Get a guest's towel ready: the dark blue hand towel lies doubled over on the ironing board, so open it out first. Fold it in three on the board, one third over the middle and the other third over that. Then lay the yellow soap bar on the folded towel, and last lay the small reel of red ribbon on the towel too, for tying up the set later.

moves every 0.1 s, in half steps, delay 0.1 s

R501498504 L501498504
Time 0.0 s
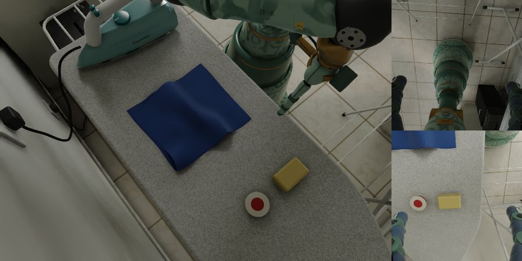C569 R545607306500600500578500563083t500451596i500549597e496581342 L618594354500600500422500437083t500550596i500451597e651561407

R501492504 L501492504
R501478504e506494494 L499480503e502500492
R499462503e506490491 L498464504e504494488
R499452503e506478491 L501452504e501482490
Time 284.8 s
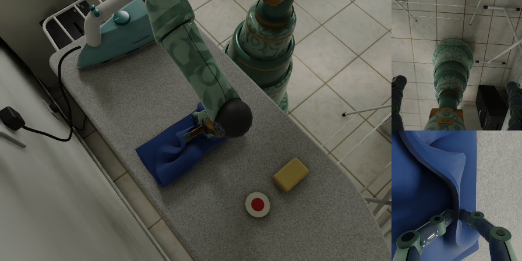C569 R503655311466590528447457573001t500493596i500505596e488591350 L618598354500600500422500437083t500550596i500451597e653578401

R501496504t500504498i500494497
Rt500491501i500508501
R501496502t500479501i500522501
R501496502t500477501i500525501
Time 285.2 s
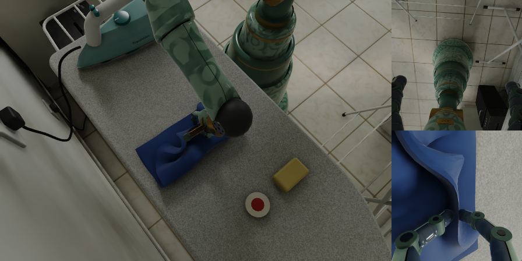C569 R503655311466590528447457573014t500485597i500511597e488591350 L618598354500600500422500437083t500550596i500451597e653578401

R499496503
R501494504t500493499
hold
R499496503
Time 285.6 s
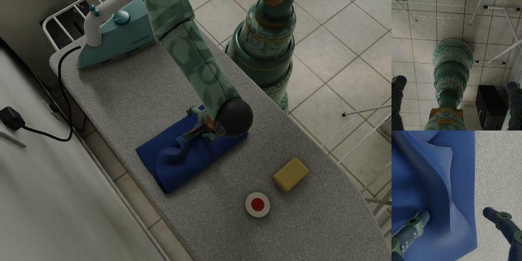C569 R503654311466590528447457573049t500470596i500529597e488591350 L618598354500600500422500437083t500550596i500451597e653578401

R499496503
hold
R501496502
hold
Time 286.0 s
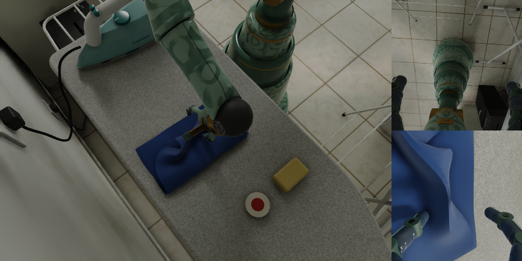C569 R503654311466590528447457573049t500469596i500530597e488591350 L618598354500600500422500437083t500550596i500451597e653578401

hold
hold
R502476503494500494500
R501456502488500489500
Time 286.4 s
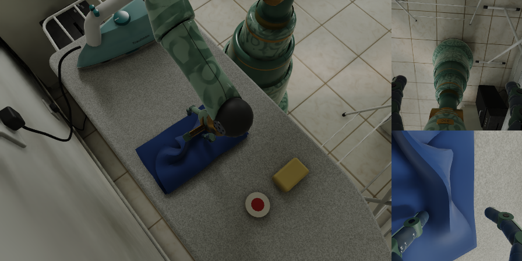C569 R503652311468591527446459574049t500469596i500530597e487589351 L618598353500600500422500437083t500550596i500451597e653578401

R501452502485500488500
R503456501486500490500
R503472501491500494500
hold
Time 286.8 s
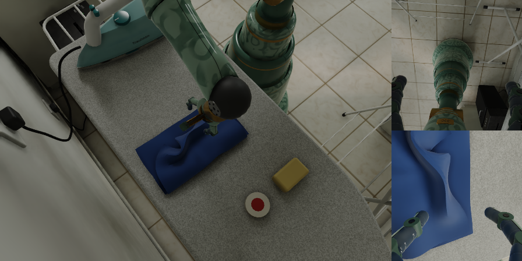C569 R503643310474595518443470577049t500469596i500530597e485584356 L618598354500600500422500437083t500550596i500451597e653578401

hold
hold
R492496505489498490500t500511500i500490500
R484494508476498482500t500506500i500492500
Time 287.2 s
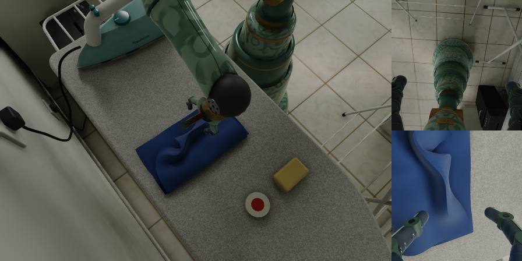C569 R503643310477596515442474577046t500471596i500528597e484582357 L618598353500600500422500437083t500550596i500451597e653578401

R481494508471498478500i500496500e480478546
R482494505473496477500t500504500i500495500e481484548
R482496505474496479500t500507499i500490498
R483496507472498480500t500504500i500496500
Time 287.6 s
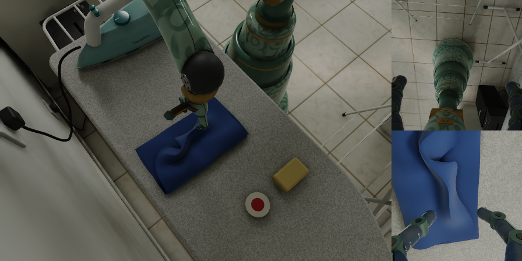C569 R499643311494600495438500579030t500479596i500520597e480577368 L618598354500600500422500437083t500550596i500451597e653578401

R482498505471498478500t500506499i500491498
R482500505473496477500t500499501i500502501
R480506506474498479500
R480512506474498479500
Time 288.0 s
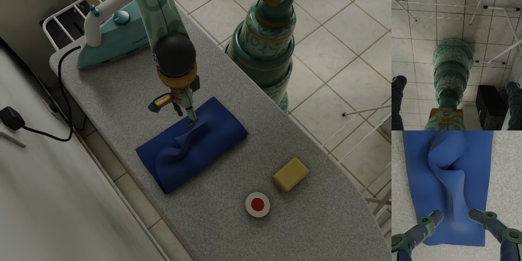C569 R495643311511596475439526575025t500481597i500517597e477577379 L618598354500600500422500437083t500550596i500451597e653578401

R482516505473498477500t500499500
R484520505475500476500i500501500
R484520505475500476500
R486520504476498478500
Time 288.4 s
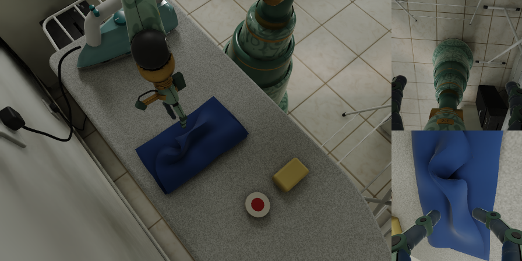C569 R492648311528586457446551567028t500480597i500519597e473584387 L618598354500600500422500437083t500550596i500451597e653578401

R493512504485498488500
R499502503495500496500
hold
hold
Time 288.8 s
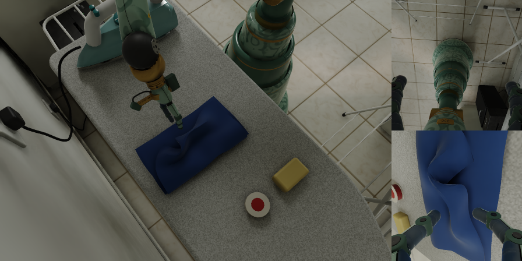C569 R491649311533581452449558563028t500480597i500519597e472589390 L618598354500600500422500437083t500550596i500451597e653578401

R497500499500488500500t500497500i500503500
R495504496500478500500
R494504494499474498500
R494504494499472498500
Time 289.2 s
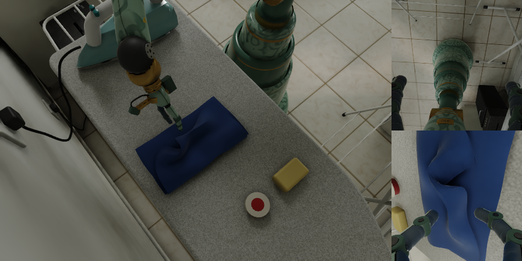C569 R490650310539581456441559556033t500478597i500521597e472593388 L618598354500600500422500437083t500550596i500451597e653578401

R494504494500474500500
R494504494500474500500
R494504494499474498500
R496504493499474498500
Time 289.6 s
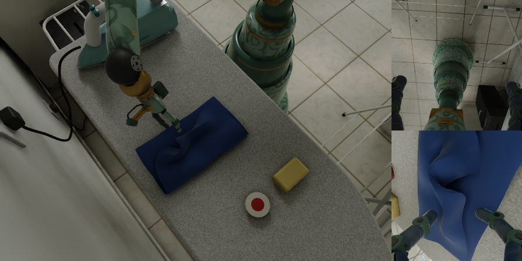C569 R488652308548580465432559543033t500477597i500522597e473598384 L618598354500600500422500437083t500550596i500451597e653578401

R496502493500474500500
R494502494498476501500
R496502498498486501500
R499500503500494500500
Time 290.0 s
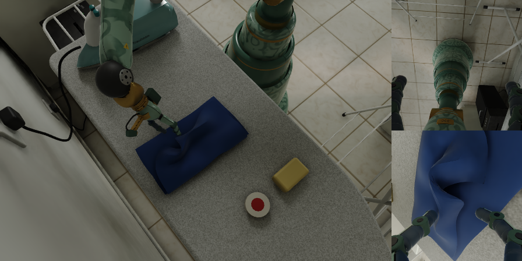C569 R487653307553580473426559531033t500477597i500522597e474600379 L618598354500600500422500437083t500550596i500451597e653578401

hold
hold
R506504498500502500500
R511512495
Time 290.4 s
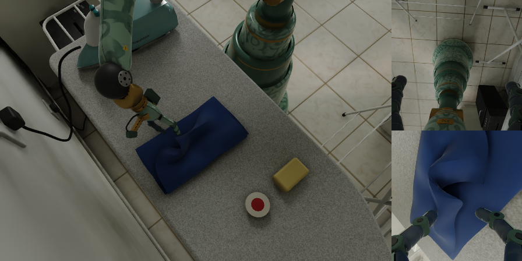C569 R488653306553580473426560530033t500477597i500522597e474600378 L618598354500600500422500437083t500550596i500451597e653578401

R513516494
R514514496
R516508495e503510491
R520504494
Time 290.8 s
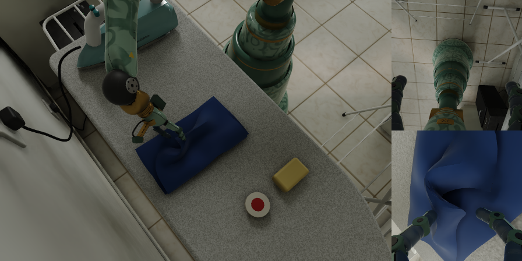C569 R491656305553580473426560531033t500477597i500522597e474602376 L618598354500600500422500437083t500550596i500451597e653578401

R522500493
R520498494
R521498496
R519498497
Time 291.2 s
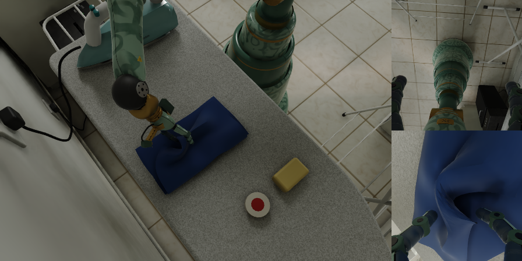C569 R496657303553580473426560531033t500477597i500522597e475601374 L618598354500600500422500437083t500550596i500451597e653578401

R511498498
hold
hold
hold
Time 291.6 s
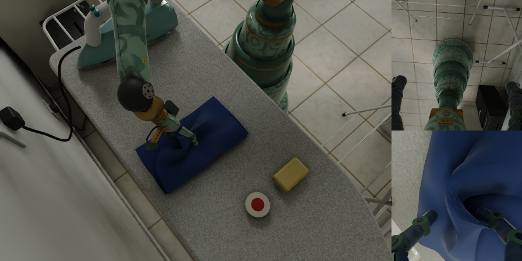C569 R497657302553580473426560531033t500477597i500522597e475601374 L618598354500600500422500437083t500550596i500451597e653578401

R499488503t500505500i500495500
R498480504
R496484505t500505500i500495500
R496492505t500505500i500494500
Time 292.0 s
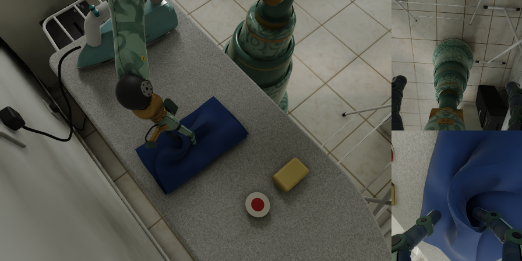C569 R496654302553580473426560531025t500482597i500518597e475600375 L618598354500600500422500437083t500550596i500451597e653578401

R496498505t500505500i500494500
Rt500505500i500494500
R498498504t500505500i500494500
R496498505t500505500i500494500
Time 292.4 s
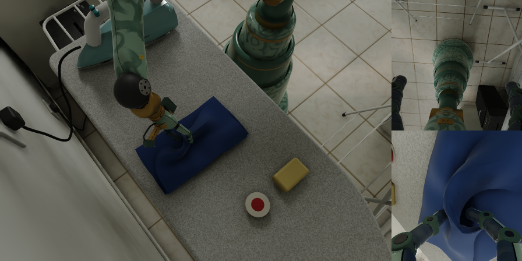C569 R496654303553580473426560531012t500488597i500511597e475600375 L618598354500600500422500437083t500550596i500451597e653578401

R496498505t500505500i500494500
R496498505t500506500i500494500
R496498505t500506500i500494500
Rt500506500i500494500
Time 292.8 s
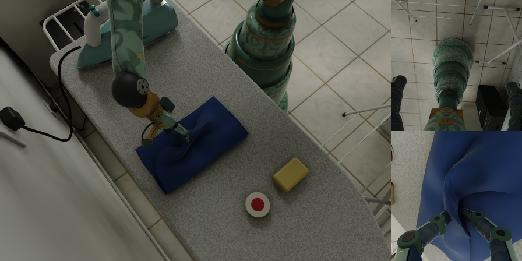C569 R495654303553580473426560531001t500494597i500506598e474601375 L618598354500600500422500437083t500550596i500451597e653578401

R498500504t500506499i500493499
R496500505t500508499i500491499
R496498505t500507497i500490496
R496498505t500514493i500480489
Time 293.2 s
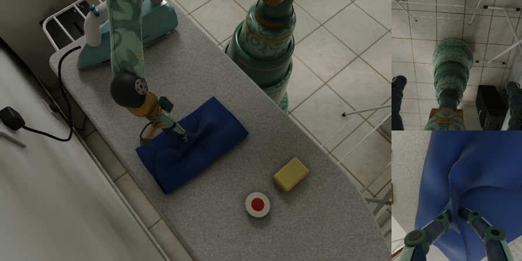C569 R494655303553580473426559531000t500494599i500505600e474601376 L618598354500600500422500437083t500550596i500451597e653578401

Rt500521487i500471480
Rt500522486i500470478
Ri500471479
hold
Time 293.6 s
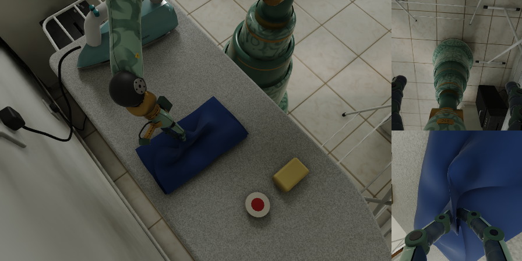C569 R494655304553580473426560531000t500496598i500504599e474601376 L618598354500600500422500437083t500550596i500451597e653578401

hold
hold
hold
hold
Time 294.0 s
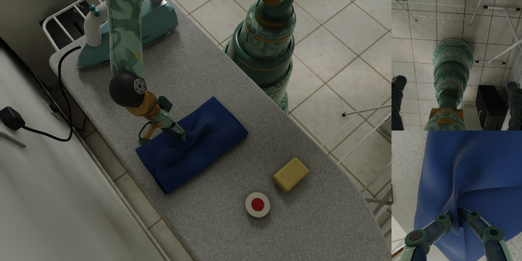C569 R494655304553580473426560531000t500496598i500504599e474601376 L618598354500600500422500437083t500550596i500451597e653578401

hold
hold
hold
hold
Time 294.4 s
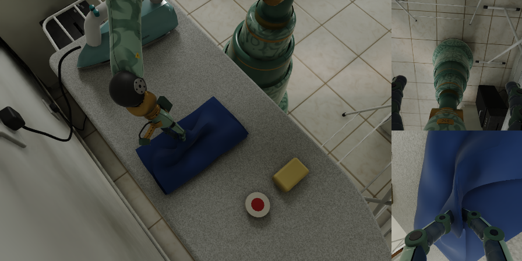C569 R494655304553580473426560531000t500496598i500504599e474601376 L618598354500600500422500437083t500550596i500451597e653578401

hold
hold
hold
hold
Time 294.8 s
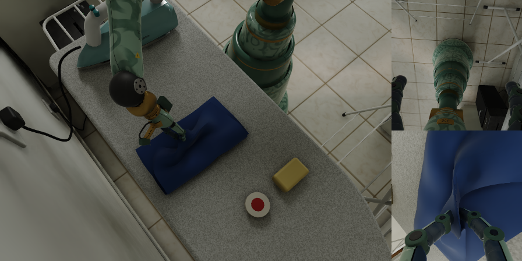C569 R494655304553580473426560531000t500496597i500504599e474601376 L618598354500600500422500437083t500550596i500451597e653578401

hold
hold
hold
hold
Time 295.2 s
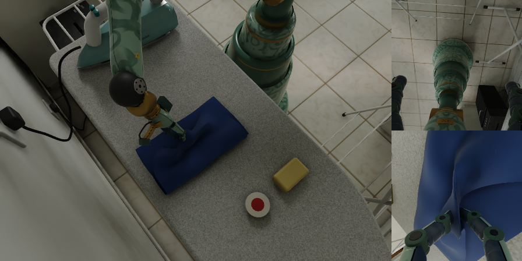C569 R494655304553580473426560531000t500496597i500504599e474601376 L618598354500600500422500437083t500550596i500451597e653578401

hold
hold
hold
hold
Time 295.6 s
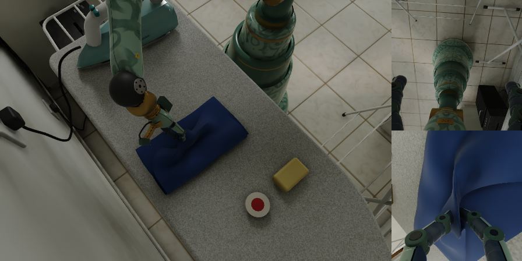C569 R494655304553580473426560531000t500496597i500504599e474601376 L618598354500600500422500437083t500550596i500451597e653578401

R497496507497510499500
R493494512496520498500
R492494513499522498500
R492494513499522498500
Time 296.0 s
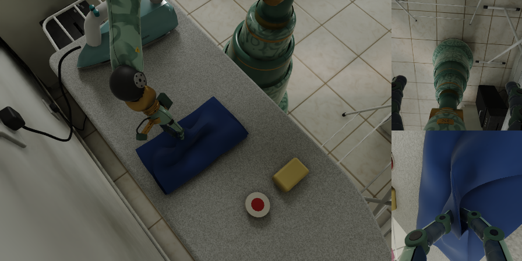C569 R492654305551579466430561538000t500496597i500504599e473600380 L618598354500600500422500437083t500550596i500451597e653578401

R492496513498522497500
R492500513498522497500
R492502513498522497500
R492502513498522497500e498502518
